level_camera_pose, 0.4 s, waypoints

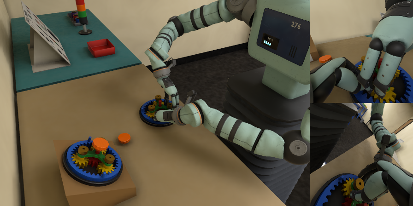R 60 567 752, -1 100 1, 45 1 -89, 35, tips 13 16 104, 17 63 105, 3 63 105. L 27 604 722, -7 73 69, 100 1 8, 0, tips 14 -31 104, 13 -49 105, 5 -37 63. Base. Camera 620, 0 60 80, 100 0 0
R515642438499600501545501411035t500500500i500500500m500500500 L507651431493573569600501508000t500500500i500500500m500500500 B500500500

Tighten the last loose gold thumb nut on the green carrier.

R515642438500600501599500486023t500505500i500497500m500498500 L507654430494573568600500509008t489507500i498495501
